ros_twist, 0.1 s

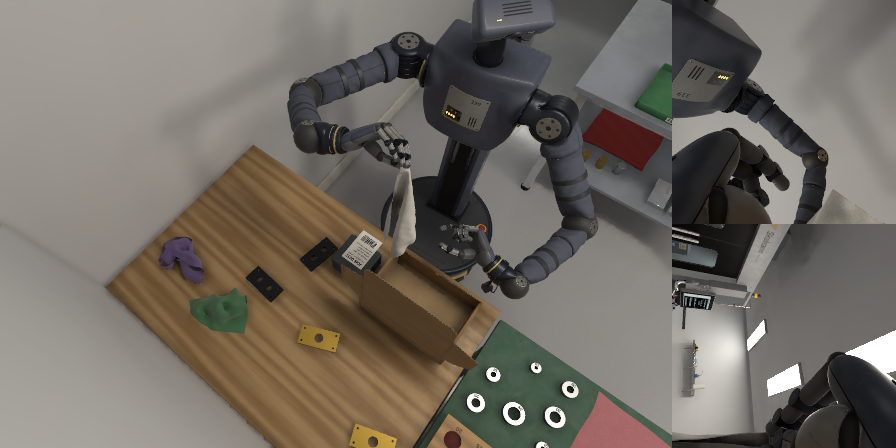R 517 11 590, 24 96 -17, -77 29 57, 0, tips 12 43 124, 20 48 125, 4 49 127, -13 47 121, -27 49 110. L 455 135 254, 43 -88 22, 90 44 0, 22, tips 15 -21 124, 15 -72 125, 6 -44 75, -10 -40 66, -21 -39 60. Base. Camera 1016 226 1386, -34 -29 -89, -56 82 -5

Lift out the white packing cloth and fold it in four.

right_twist: {linear: {x: 0.000, y: 0.011, z: 0.004}, angular: {x: 0.01, y: 0.04, z: 0.00}}
right_gripper: {position: 0.000}
right_thumb: {thumb_x: 0.000, thumb_y: 0.000, thumb_z: 0.000}
right_index: {index_x: 0.000, index_y: 0.000, index_z: 0.000}
right_middle: {middle_x: 0.000, middle_y: 0.000, middle_z: 0.000}
right_ring: {ring_x: 0.000, ring_y: 0.000, ring_z: 0.000}
right_little: {little_x: 0.000, little_y: 0.000, little_z: 0.000}
left_twist: {linear: {x: -0.007, y: 0.012, z: -0.001}, angular: {x: -0.16, y: 0.33, z: 0.09}}
left_gripper: {position: 0.022}
left_thumb: {thumb_x: 0.000, thumb_y: 0.000, thumb_z: 0.000}
left_index: {index_x: 0.000, index_y: 0.000, index_z: 0.000}
left_middle: {middle_x: 0.000, middle_y: 0.000, middle_z: 0.000}
left_ring: {ring_x: 0.000, ring_y: 0.000, ring_z: 0.000}
left_little: {little_x: 0.000, little_y: 0.000, little_z: 0.000}
cmd_vel: {linear: {x: 0.000, y: 0.000}, angular: {z: 0.00}}
